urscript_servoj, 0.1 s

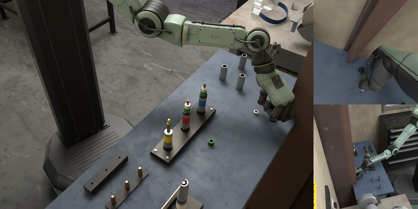R joints -34 45 49 -24 -67 43, 743 381 25, -1 0 -100, 100 -8 -1, 20, tips 22 29 129, 23 84 131, 8 52 90, -13 48 79. Torso joints 663. Base. Camera 1077 -351 767, -57 43 -70, 60 80 0
servoj([-0.6014, 0.7860, 0.8626, -0.4215, -1.1662, 0.7504])
rq_move(211)
set_thumb([0.022, 0.029, 0.129])
set_index([0.023, 0.084, 0.131])
set_middle([0.008, 0.052, 0.090])
set_ring([-0.013, 0.048, 0.079])
set_torso([0.663])
set_base([0.000, 0.000, 0.0000])

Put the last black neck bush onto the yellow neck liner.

servoj([-0.6038, 0.8090, 0.7886, -0.4353, -1.1120, 0.7811])
set_index([0.022, 0.084, 0.131])
set_ring([-0.013, 0.049, 0.079])
set_base([0.000, 0.000, -0.0003])
